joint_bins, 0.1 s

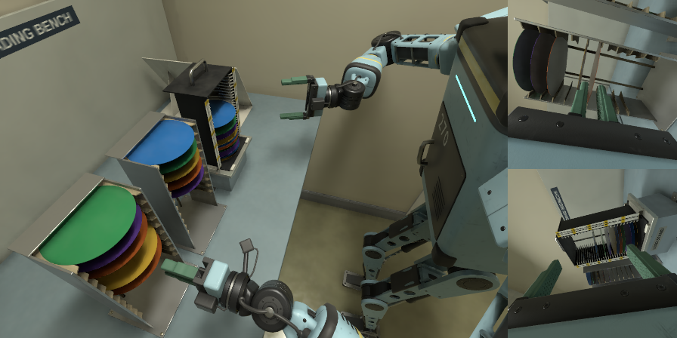R joints 75 55 -87 131 -27 -55 5, 505 -141 260, 93 37 0, 0 -1 -100, 110. L joints 23 46 -12 103 -12 -21 -32, 598 414 205, 100 -1 0, 0 0 -100, 16. Torso joints 500. Base. Camera 361 543 694, 24 -64 -73, -95 -31 -4

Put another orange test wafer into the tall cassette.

128 128 128 128 128 128 128 255 135 127 123 121 129 130 127 37 128 128 128 128
